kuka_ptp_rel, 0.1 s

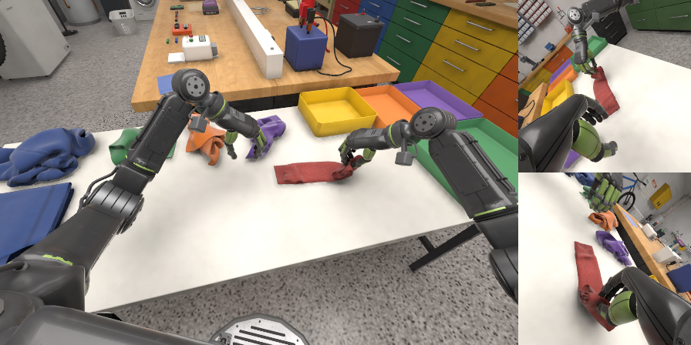R joints 56 32 -43 75 78 -72 -44, 590 -161 74, 10 2 -99, 39 92 6, 5, tips 16 38 123, 21 57 125, 4 58 124, -12 54 122, -28 56 110. L joints 50 26 -26 91 71 -96 -35, 515 138 123, 0 0 -100, -29 96 0, 45, tips 15 -17 125, 21 -76 125, 4 -77 125, -13 -78 122, -27 -80 109. Torso joints 380. Base. Head 11 49. Camera 100 15 546, 64 13 -76, 20 -98 0

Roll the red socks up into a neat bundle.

R: PTP_REL {A1 1.96, A2 -1.54, A3 -1.48, A4 -1.57, A5 -0.79, A6 -1.93, A7 -1.25}
R: GRIP(0.0)
R: SET_thumb({thumb_x -0.6, thumb_y 1.6, thumb_z 0.0})
L: GRIP(45.0)
